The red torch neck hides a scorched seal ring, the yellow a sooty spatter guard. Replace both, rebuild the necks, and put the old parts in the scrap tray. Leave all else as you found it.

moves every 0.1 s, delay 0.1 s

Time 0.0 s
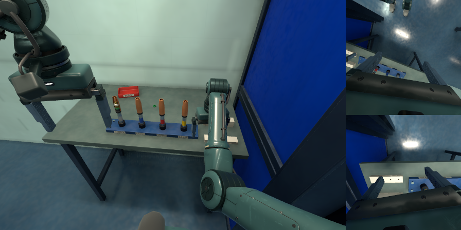C539 R536617365501600501401501489110e529591296 L450558316501600501401501489110e385516278

hold
B501501499
B502503497
B504506493
B506510489
B508513486
B510516483
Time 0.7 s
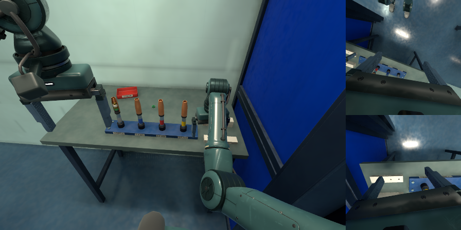C539 R536617366500600501401501489110e528591296 L450558316500600501401501489110e385516280

B512518479
B514521476
B516524473
B518526470
B519528468
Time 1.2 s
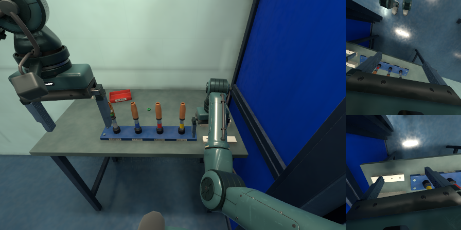C539 R536617366500600501401501489110e528591296 L450558316500600501401501489110e384516281

B520530466
B521532464
B523534461
B524536459
B525537458
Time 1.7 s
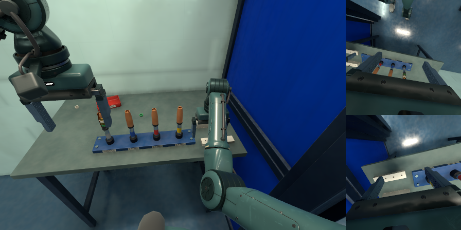C539 R536617366500600501401501489110e528591296 L450558316500600501401501489110e384516282

B526537458
B526538457
B527539456
B527539455
B527539456
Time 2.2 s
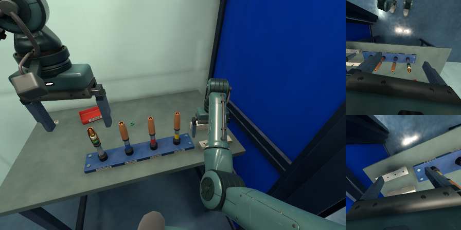C539 R536617366500600501401500489110e529591296 L450558316500600501401501489110e385516279

B526539456
B526538456
B525537457
B525536459
B524535461
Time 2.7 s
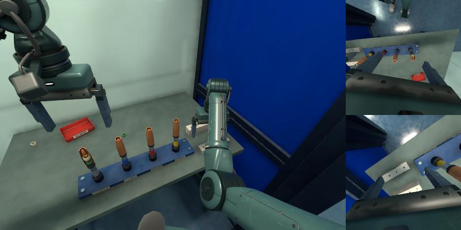C539 R536617365500600501401501489110e528591296 L450558316501600501401501489110e384516281

B523534462
B521532463
B520530466
B519528468
B517525471
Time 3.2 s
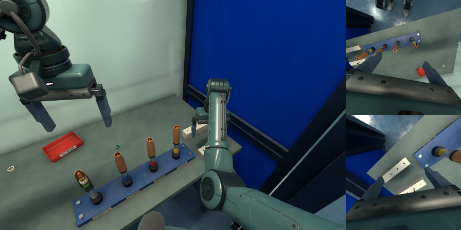C539 R536617365500600501401501489110e528591296 L450558316501600501401501489110e384516281

B515523473
B514521477
B512518480
B510515483
B508512487
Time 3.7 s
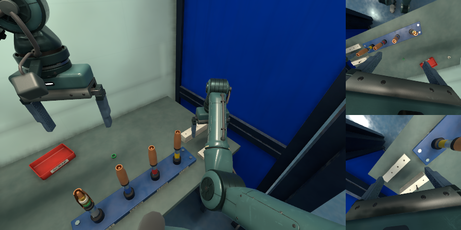C539 R536617365501600501401501489110e529591295 L450558316501600501401501489110e385516279

B506509490
B503506493
hold
hold
hold
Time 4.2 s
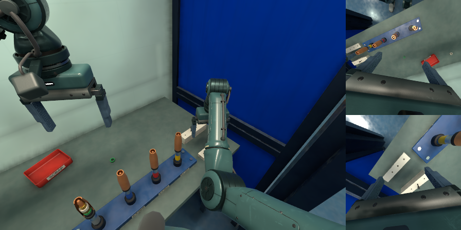C539 R536617365501600501401501489110e529591295 L450558316501600501401501489110e385516278

hold
hold
hold
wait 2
R499497503501500500500
R496491507503499500500
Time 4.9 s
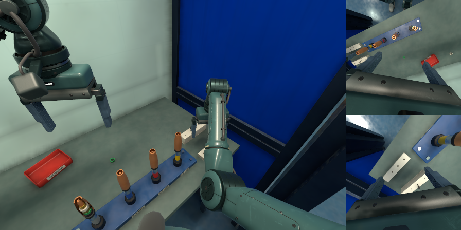C539 R536617366501600501401501489110e529590296 L450558316501600501401501489110e385516278

R493484512506498501500e504497505
R489478517508498501500e508496508
R487471521510498501500e509493511
R482465523512496501500e509491512
R478460523513495501500e511489513
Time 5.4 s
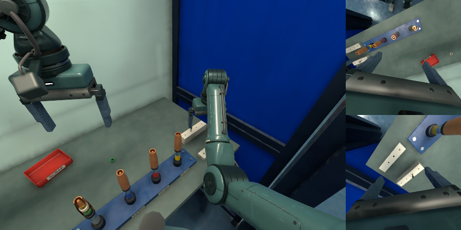C539 R531606374499599515401501486110e532587300 L450558316501600501401501489110e385516278

R474456522514494502500e512487515
R471453520514493502500e514484516
R468453516514492502500e516482517
R465454511513491503500e518481517
R465458506511491503500e520478518
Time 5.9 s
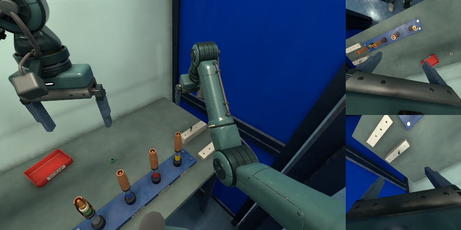C539 R517584383494593536403504475110e538580307 L450558316501600501401501489110e385516278

R467463500508491502500e522475518
R470472495505492501500e524474516
R474481491502493501500e525472515
R480489488499494500500e526471513
R488498485496496499500e527472510
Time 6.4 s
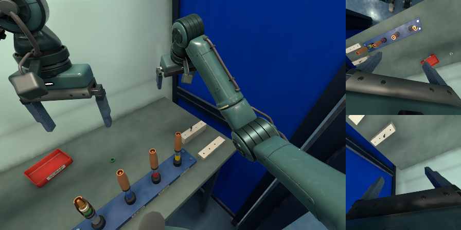C539 R500567383486587547408506462110e549567316 L450558316501600501401501489110e385516279

R496506484493499498500e526471508
R503511484490502498500e526470506
R511514484488505498500e525471504
R517516484487507498500e526474501
R521517485487509498500e523476500
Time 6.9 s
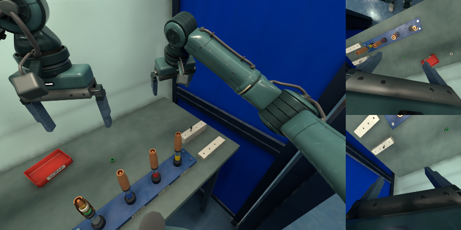C539 R500571374491594533407504463110e566548320 L450558316501600501401501489110e385516278

R524516485487511498500e523477498
R526514486487512498500e521479497
R525512488488512498500e518481495
R523511489490512499500e516486496
R520508490491511499500e515487495
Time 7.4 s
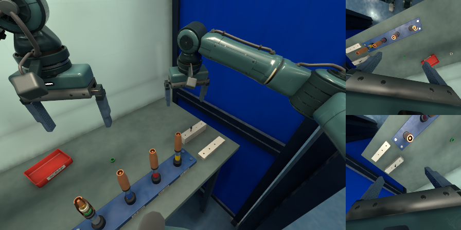C539 R513579367499599512401501483110e576538319 L450558316501600501401501489110e385516279

R517506492492509499500e511489496
R513504494494507500500e507492498
R509503496496505500500e507494497
R505502497498503500500
R502500499
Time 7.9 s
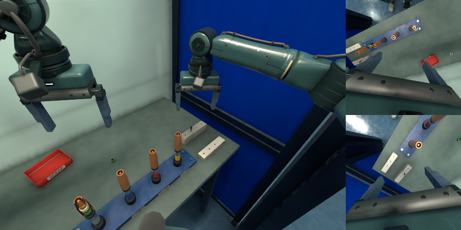C539 R520581363500600501400500497110e580534317 L450558316501600501401501489110e385516278

hold
hold
R500500500500500500460 L502501501500499500460
R500500500500500500460 L510507504500496500460
R500501500500500500460 L520515508500492500460
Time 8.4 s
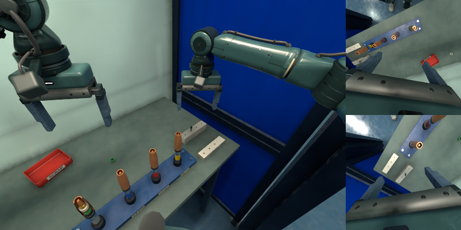C539 R521581363500600501400500497103e581534317 L451558317501600501401501487105e387516280

R500501500500500500460 L529522512500487500460
R500500500500500500460 L534526514500484500460
R500500500500500500460 L535529515500484500464
R500500500500500500460 L535530515501484500500e529504524
R500500500500500500461 L534530514501483500500
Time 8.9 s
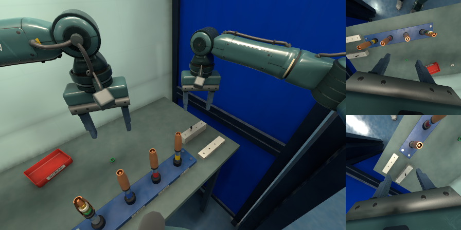C539 R521581363500600501400500497058e581534317 L467571323500600500407500463060e400519293

L533531513501483499500
L531533513501484499500
L526533511501486500500
L518528507500489500500
L510521504500492499500
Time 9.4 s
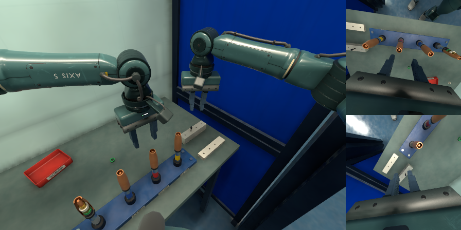C539 R521582363500600501400500497023e581534317 L483589330500600501421500438046e414525302

R500500500 L503511502501495499500
L500504500
L500500500500500500500
hold
hold
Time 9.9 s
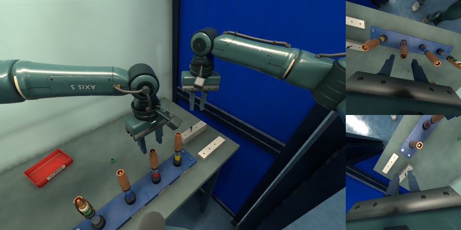C539 R521582363500600501400500497023e581534317 L484593330501600501425501433046e415527303

hold
L500512500
L501525500
L501533499
L501534500e504514503
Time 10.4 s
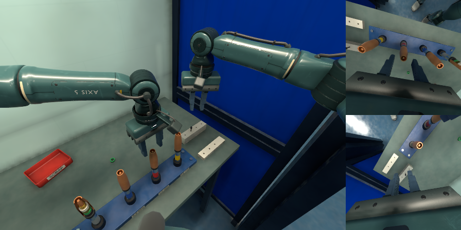C539 R521582363500600501400500497023e581534317 L485600330501600501425501434046e415531304

L500530500
L500522500
L500513499
hold
L500500500
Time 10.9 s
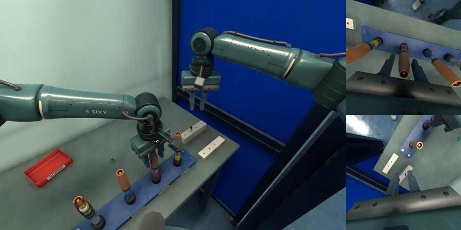C539 R521581363500600501400500497023e581534317 L485611330501600501425501433046e417536304

hold
L500500500500500500468
L500500500
hold
hold
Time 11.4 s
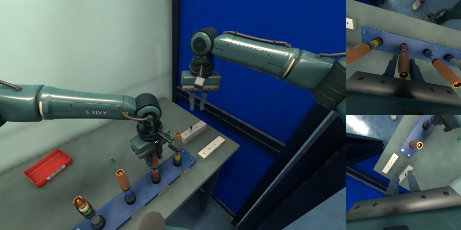C539 R521581363500600501400500497023e581534317 L485611330501600501425501434027e417536304

hold
hold
L500498500
L500491500
L500482500
L500471500
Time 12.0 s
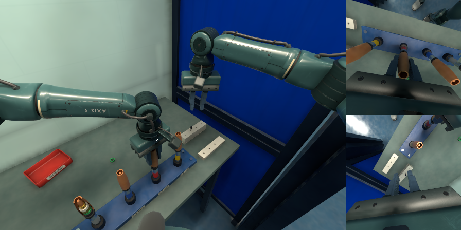C539 R521581363500600501400500497023e581534317 L485608330501600501425501434027e416534304

L500462501
L500459500
L497461499
L482474496500497500500
R498500498 L464489492500494500500
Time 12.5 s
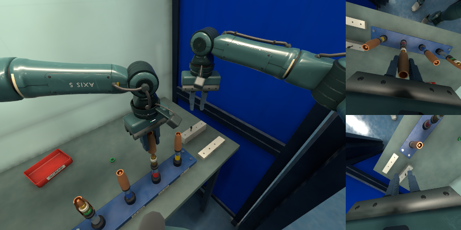C539 R521582363500600501400500497023e580534317 L482589330501600501426501432027e412525301

R487502489500501499500 L454505489499493500500e462500480
R474504478500502499500 L452514489499493500500e463503478
R465507469500502500500 L454520489500492500500
R461509465500503500500 L455523489500492500500
R458510463500503500500 L456525489500493501500
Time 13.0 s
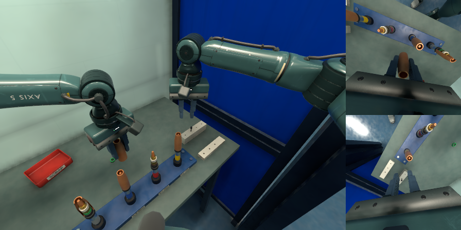C539 R507585351501600501400501501023e575535319 L457597324501600501437502423027e391528289

R457511462500503500500 L456526489500493501500
R459513463499503500500 L457527490500493500500
R462516465499503500500e470506504 L458528490499492500500
R471517473e478504502 L460530490499492500500
R481516483500502501500 L461533491500493500500
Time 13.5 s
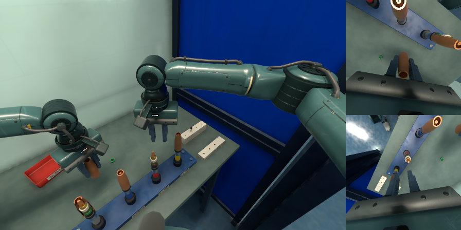C539 R487592332501600501400501506023e561538321 L434612319501600501448501415027e377536273

R491510493 L464534492500493500500e486512477
R497503498 L468536492500493501500e491508484
L475538494500493501500
R501500500 L483537496500494500500
L491526498500496500500
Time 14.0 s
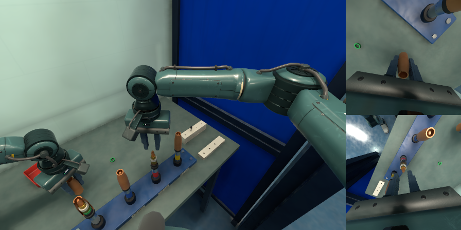C539 R484594330500600501400500507023e559539321 L419631315500600500459500409027e373542266

L497516499
L501506500
hold
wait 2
L500500500
hold
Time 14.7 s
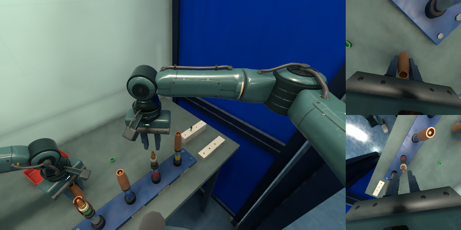C539 R484594330500600500400500507023e559539321 L418636315500600500460500408027e373544267

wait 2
R500513499 L500508500
R499526498 L500515500
R500529499 L499515500
R500522500 L500510500
R500513500 L500505499
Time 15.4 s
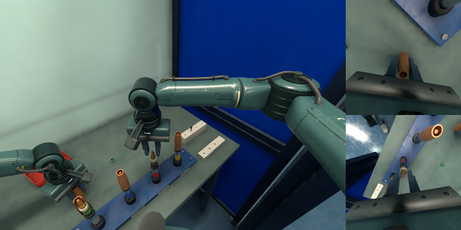C539 R484604330500600500400500507023e559545321 L418641315500600500460500408027e375546268

hold
R500501500
R500500500
R500500500500500500483 L500502500500500500519
hold
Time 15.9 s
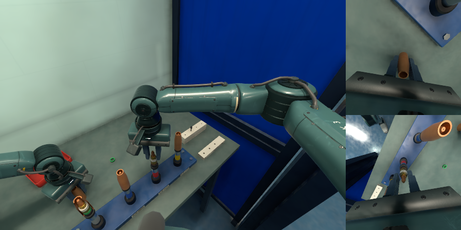C539 R484606330500600500400500507023e559546321 L418641315500600501460501408027e374546268

hold
hold
R500500501500496500500 L501497500
R500500501500477500500 L500485500
R500500501500457500500 L500471500
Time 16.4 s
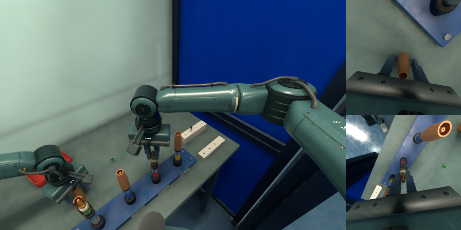C539 R484606330500600500400500501014e558546321 L418641315500600501460501408046e374546268

R500500501500447500500e501496500 L500461500
R500500501500445500500 L500457500
R500500500500445500500 L500460500
R500500500500445500500e501497500 L500467500
R500500500500445500500 L500480500
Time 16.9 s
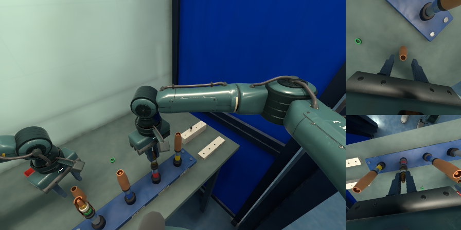C539 R484607330500600501443501418014e558545321 L418621315500600501460501408046e371539262

R499500500500445500500
R499500500500445500500e501498500
R499500500500445500500
R499500499500444500500
R499500499500445500500e501498500
